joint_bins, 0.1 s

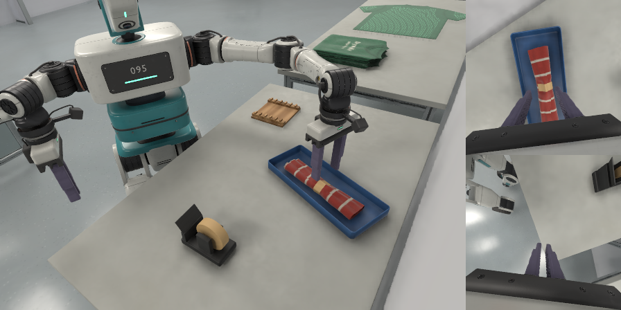R joints 92 54 -72 111 -86 105 141, 437 -244 128, 9 1 -100, 99 11 9, 12. L joints 94 43 -85 55 -92 98 23, 586 397 76, 0 0 -100, 20 -98 0, 62. Torso joints 302. Base. Camera 1096 -23 659, -74 23 -63, 36 93 -8

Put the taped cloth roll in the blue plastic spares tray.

128 128 128 128 128 128 128 67 130 129 128 131 128 130 129 123 128 128 128 128
